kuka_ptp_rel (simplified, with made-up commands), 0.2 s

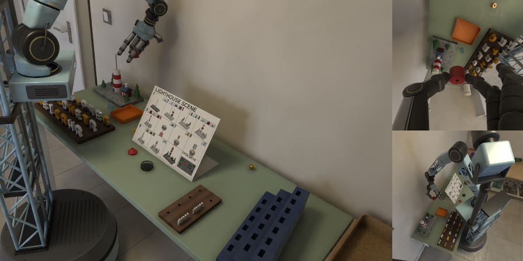R joints -29 26 0 116 27 55 141, 462 345 365, -36 22 -91, -63 -77 7, 31, tips 0 -29 176, 30 95 177, 0 25 178, -30 95 177. Torso joints 641. Base. Camera 331 -1312 951, 24 81 -54, 97 -24 8

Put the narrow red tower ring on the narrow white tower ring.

PTP_REL {A1 -3.17, A2 0.76, A3 2.45, A4 -0.63, A5 1.96, A6 -2.70, A7 6.50}
GRIP(15.9)
